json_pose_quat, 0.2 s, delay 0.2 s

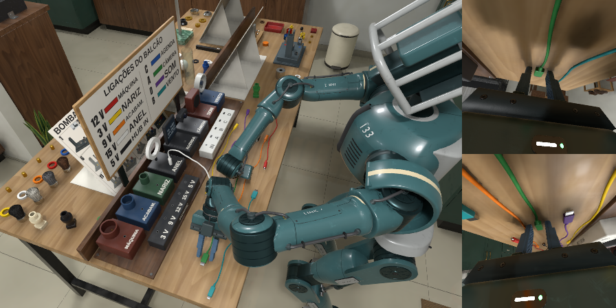R 456 -9 16, 0 -60 -80, 100 0 0, 25. L 456 329 16, 0 61 -80, -100 -1 0, 29. Base. Camera 252 690 886, 22 -65 -73, -95 -32 0
{"right": {"position": [0.456, -0.009, 0.016], "rotation": [0.225, 0.670, 0.671, -0.225], "gripper": 0.025}, "left": {"position": [0.456, 0.329, 0.016], "rotation": [0.225, -0.674, 0.666, 0.226], "gripper": 0.029}, "base": [0.000, 0.000, 0.000]}

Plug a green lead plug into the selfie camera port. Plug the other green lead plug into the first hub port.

{"right": {"position": [0.456, -0.009, 0.014], "rotation": [0.225, 0.667, 0.674, -0.224], "gripper": 0.000}, "left": {"position": [0.456, 0.329, 0.013], "rotation": [0.222, -0.673, 0.668, 0.227], "gripper": 0.000}}
